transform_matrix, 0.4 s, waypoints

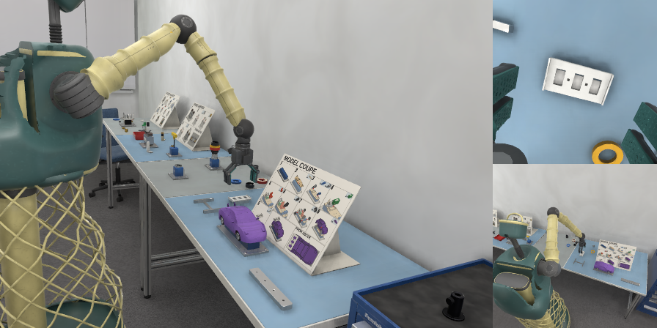R 680 -351 942, -1 0 -100, 98 -18 -1, 110. Base. Camera -290 -1691 1472, 58 77 -26, 81 -58 6
matrix: 0.176 0.984 -0.006 0.680 0.984 -0.176 -0.002 -0.351 -0.003 -0.006 -1.000 0.942; gripper: 0.110
base: 0.000 0.000 0.000

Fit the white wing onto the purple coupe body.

matrix: 0.151 0.989 0.003 0.683 0.989 -0.151 0.005 -0.347 0.006 0.002 -1.000 0.869
